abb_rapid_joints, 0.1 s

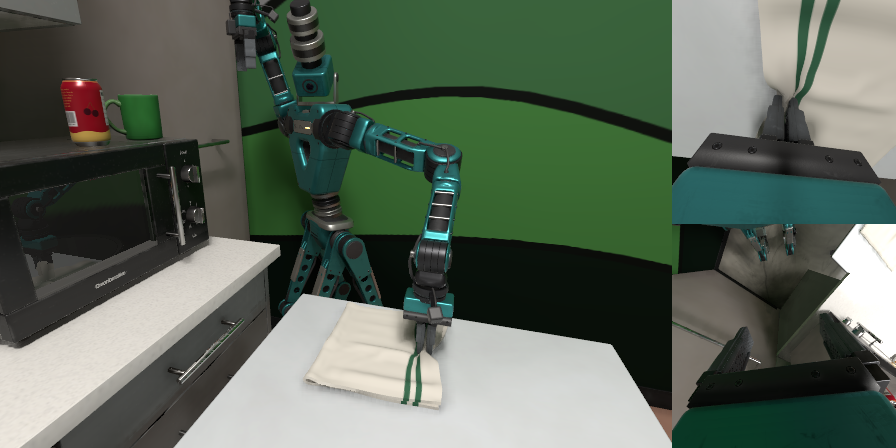R joints 161 1 -110 67 -19 107 -116, 281 34 1362, 0 0 -100, 0 100 0, 94. L joints 113 120 -136 73 -94 62 3, 105 683 765, 0 0 -100, 71 -71 0, 9. Torso joints 214. Camera 573 1191 1259, -43 -85 -31, -89 45 0
T_ROB_R: MoveAbsJ [161.3,0.8,-109.5,66.7,-18.7,106.7,-116.1], vmax, fine, tool0;
T_ROB_R: g_MoveTo 94.0;
T_ROB_L: MoveAbsJ [112.9,120.2,-136.4,72.7,-93.7,61.6,3.1], vmax, fine, tool0;
T_ROB_L: g_MoveTo 8.5;
Set_torso [213.9];

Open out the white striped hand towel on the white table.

T_ROB_R: MoveAbsJ [161.3,0.8,-109.5,66.6,-18.7,106.7,-116.1], vmax, fine, tool0;
T_ROB_L: MoveAbsJ [111.8,120.4,-134.6,72.5,-93.4,62.5,2.3], vmax, fine, tool0;
T_ROB_L: g_MoveTo 4.4;
